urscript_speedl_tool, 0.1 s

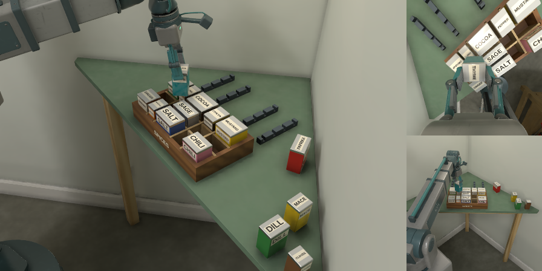R -61 549 877, 17 99 0, -7 1 -100, 44. Camera 711, 0 66 75, 100 0 0

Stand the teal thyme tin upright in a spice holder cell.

speedl(in_tool([0.028, 0.104, 0.001, -0.11, 0.00, 0.70]), a=5)
rq_move(163)
